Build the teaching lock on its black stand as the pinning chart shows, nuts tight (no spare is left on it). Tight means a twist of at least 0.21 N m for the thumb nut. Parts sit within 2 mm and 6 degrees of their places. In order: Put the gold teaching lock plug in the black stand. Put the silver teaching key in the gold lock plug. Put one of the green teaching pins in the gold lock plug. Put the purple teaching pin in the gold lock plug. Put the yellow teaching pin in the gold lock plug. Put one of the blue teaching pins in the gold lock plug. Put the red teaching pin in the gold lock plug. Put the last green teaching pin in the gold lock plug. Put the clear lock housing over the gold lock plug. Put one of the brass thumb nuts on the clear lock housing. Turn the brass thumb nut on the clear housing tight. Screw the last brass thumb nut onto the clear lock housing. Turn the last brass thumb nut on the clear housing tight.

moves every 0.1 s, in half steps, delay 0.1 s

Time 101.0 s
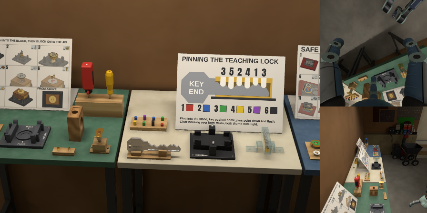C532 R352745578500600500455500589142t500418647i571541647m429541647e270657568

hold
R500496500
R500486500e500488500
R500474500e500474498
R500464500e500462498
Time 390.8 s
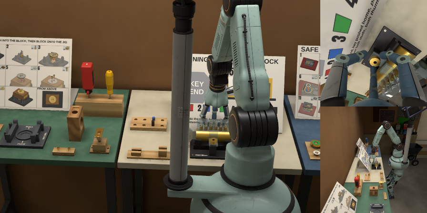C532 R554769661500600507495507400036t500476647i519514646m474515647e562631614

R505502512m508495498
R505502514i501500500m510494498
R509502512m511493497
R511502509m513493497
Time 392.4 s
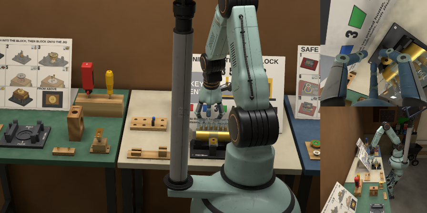C532 R549769665500600507495507400033t500476647i524510646m480512647e559633616

R505500488
R505500486i498505501
R503500486
R501500486
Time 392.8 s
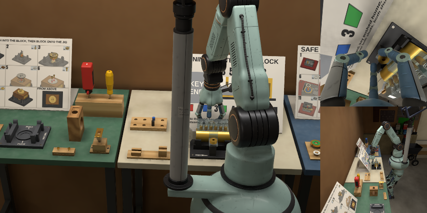C532 R550769663500600507496507400033t500476647i524507646m479512647e560632615

R499500486i497506500
R497500486i495507500
R497500488i494508500
R499500490i492508499
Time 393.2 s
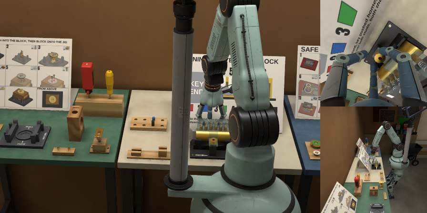C532 R550769661500600507495507400036t500476647i527508647m479512647e560631614

R508502494i490507499
R516502495i488507498
Ri490504498
Ri493502498
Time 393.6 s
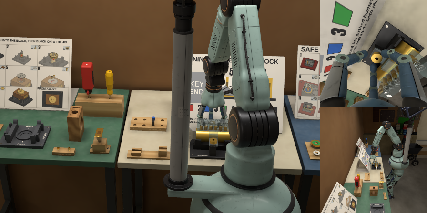C532 R552769660500600507495507400035t500476647i521516647m479512647e561631614

R502500500i499497499
Ri501496499
Ri502495500
R508500502i501498500
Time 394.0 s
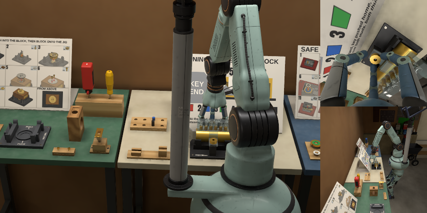C532 R552769660500600507495507400033t500476647i517517646m479512647e561631614

R516500505i502497500
R514500505i502498500
R508502508
R505502510m506498499
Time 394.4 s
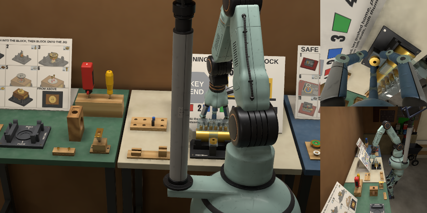C532 R554769660500600507495507400036t500476647i520513646m474514648e562631614

R503502512m508496498
R505502512m509495498
R507502512m510494497
R509502512m512494497
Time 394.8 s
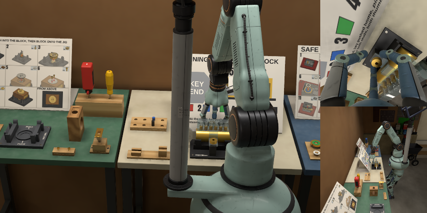C532 R555769662500600507495507400038t500476647i521512646m472516648e562631615

R511500511m514494496
R511500509m515494496
R511502509m517494495
R509502514m519493494
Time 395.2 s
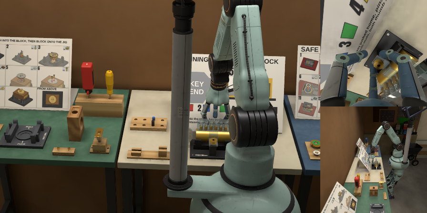C532 R556769664500600507495507400038t500476647i521512646m471515648e563632616

R503502518m520492493
R491502511m516495494
R474500503m504499499
R468500500m493503503
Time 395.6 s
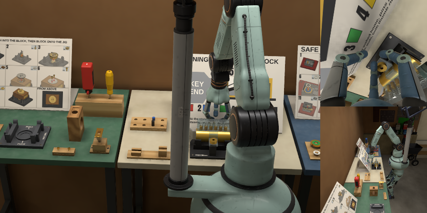C532 R556769667500600507495507400026t500476647i521512646m489508642e563633617

R468500498m489504504
R478500493m490504503
R487500487
R497500486
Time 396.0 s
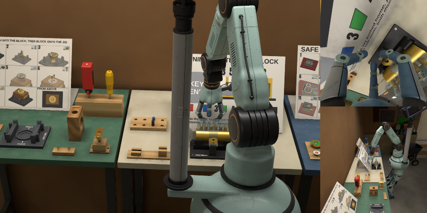C532 R549769666500600507495507400031t500476646i521512646m481511646e560633617

R503500488i498503501m499501501
R505500488i498504501
R505500486i499505501
R503500484i500507501
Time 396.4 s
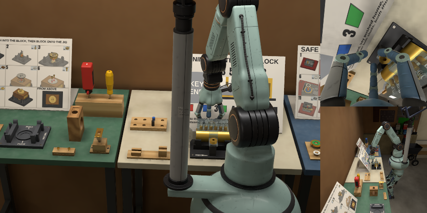C532 R549769664500600507496507400032t500476647i522506646m478512647e560632616

R501500484i499511501
R501500482i499514501
R499500482i498516502
R499500482i498518502
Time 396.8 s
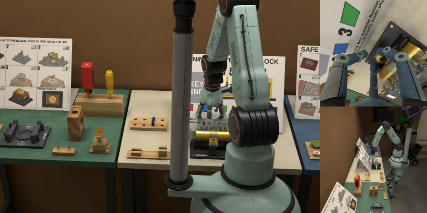C532 R550769662500600508496508400033t500476647i523502646m478513647e560632615

R501502484i497520502
R507502484i496521501
R513500487i494521500
R512500493i493514499
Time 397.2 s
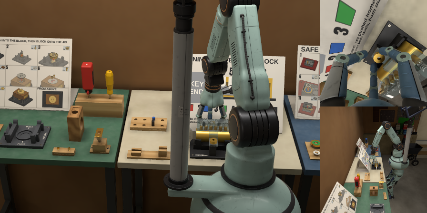C532 R551769660500600507496507400036t500476647i527511647m479513647e560631614

R508500500i494506499
Ri495504499
Ri496502499
Ri496500499
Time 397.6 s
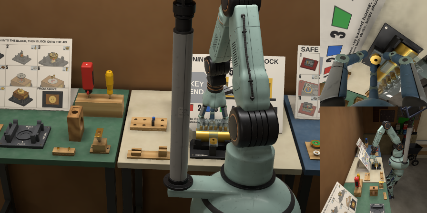C532 R552769660500600507495507400037t500476647i520523647m479513647e561631614

Ri497499499
Ri497498500
R500500498498498500500i498497500
Ri498496500
R498502500496496500500i499496499
R498502500494494500500i502494500
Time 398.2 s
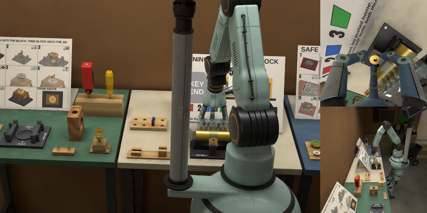C532 R552769659500600506496506400034t500476647i518519647m479513647e561631614

R500502500494492500500i504495500
R500502500494492500500
R500502500496494500500i503498500
R500502500496496500500
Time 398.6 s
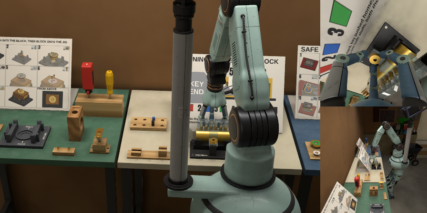C532 R552770659500600502502502400033t500476647i520513646m479513647e561632615

hold
hold
hold
Rt500505500i496498500m505497500
hold
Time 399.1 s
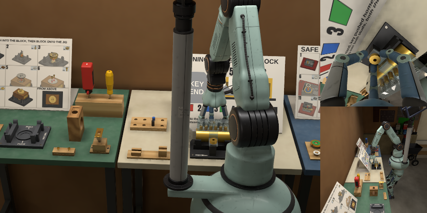C532 R552770659500600500503500400034t500476647i522512646m479513647e561632616

Rt500505500i496498500
Rt500505500i500501500m501500499
Rt500505500m501500499
Rt500505500i500501500
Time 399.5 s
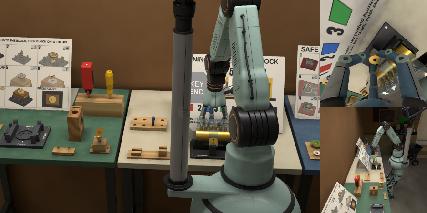C532 R552770659500600500503500400026t500481647i520511647m481511647e561632616

Rt500503500
Rt500508496i488493495m513493494
Rt500514492i480488489m521488489
Rt500518489i474485484m526486484
Rt500520488i471484482m528485482
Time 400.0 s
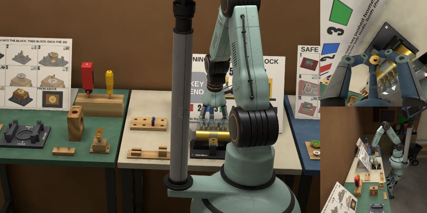C532 R552770659500600500503500400022t500486646i520511647m481508646e561632616

Rt500522486i468482478m531485478
Rt500525484i465481474m534484475
Rt500527481i462479470m537484471
hold
R502500498500502500500
R502500498500506500500t500526482
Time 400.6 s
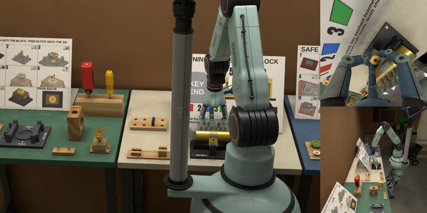C532 R552770660500600500504500400020t500487645i520510647m482505646e561633616

R502500498502512500500
R502500498502522500500
R502500498502528500500
R502500496500528500500
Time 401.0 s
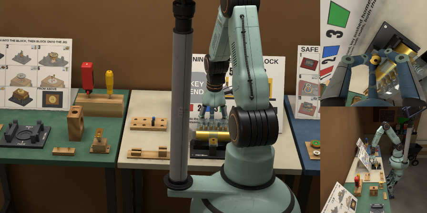C532 R552770660500600500495500400020t500487645i521508647m483506646e561633616

R504500496500526500500t500525483i459487471m534481472
R504500496500520500500i458491472
R504498494500514500500i458493472m532478472
R504498494
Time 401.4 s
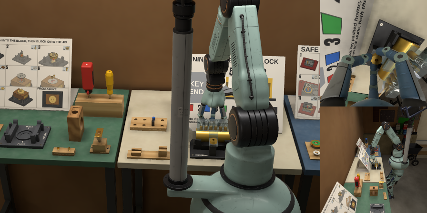C532 R552770660500600500477500403019t500489644i523501646m485509645e561633617

Ri456495472m531477472
hold
Ri460488472m534487473
hold
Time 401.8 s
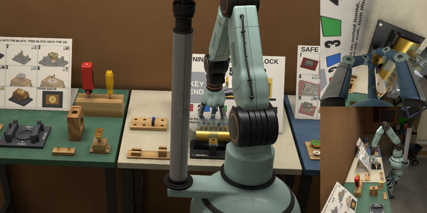C532 R552770660500600500475500403018t500489644i522502646m483502645e561633617

hold
hold
hold
hold
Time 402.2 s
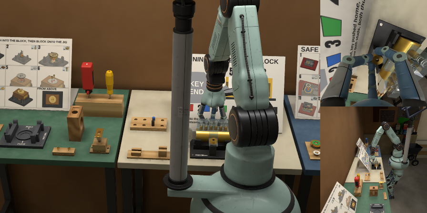C532 R552771660500600500475500403017t500490644i522498645m484503645e561633617

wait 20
R505498490500492500500t500522485i461490473m533485474
R505496490498486500500t500514491i468493481m525490483
R504494492498482500500t500499499i484502494m509499496
R504494492498482500500t500487503i498510501m497509502
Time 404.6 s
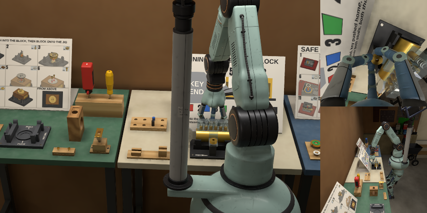C532 R552771660500600499480499402017t500490644i522498645m483502645e561633617

R504494492498480500500t500485503i501512501m495511502
R502494492500478500500t500486503i502513502m495513502
R500498496500482500500t500494501i502512501m496509501
R498500500500486500500t500499500i500505500m499503500
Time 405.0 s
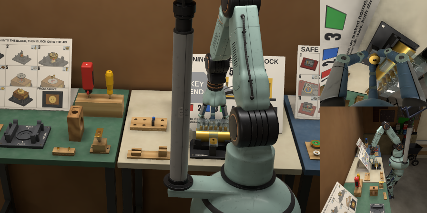C532 R552770659500600498495498400032t500475647i521509646m479511647e561633616

R500502502500490500500t500502500i500501500m501499500
R500500500500494500500
R500500500500496500500t500501500i500498500
hold
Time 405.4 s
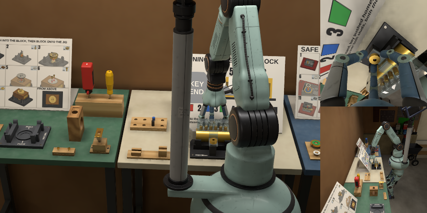C532 R552770659500600498503498400035t500475647i522513646m478513647e561633616

hold
hold
Rt500506500i496498500m505497500
hold
Rt500506500i496498500m505497500
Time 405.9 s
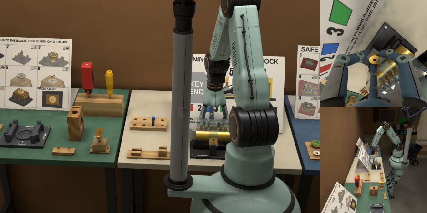C532 R552770659500600498504498400030t500478647i520512647m480512647e561633616

Rt500506500i496498500m501499500
Rt500506500i499500500m500500499
Rt500503500
Rt500510495i486492493m516491492
Rt500520487i473484482m529483481
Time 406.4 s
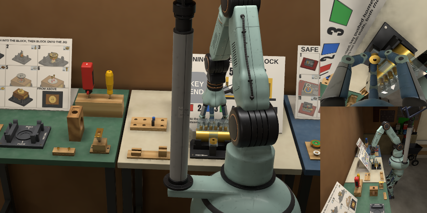C532 R552770659500600498504498400024t500484648i519511647m481511647e561633616

Rt500528481i465479472m537479472
Rt500527482
Rt500526483i466480473m535482474
R502498498500502500500m535483474
R502498498500506500500
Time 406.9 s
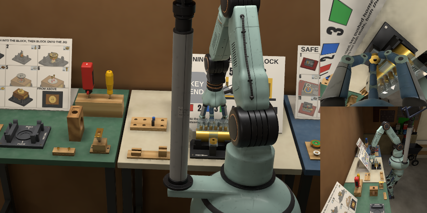C532 R552770659500600498503498400019t500486646i517510646m484508646e561633616

R502498500500512500500
R502498500500518500500
R502498498500522500500
R502498498500524500500
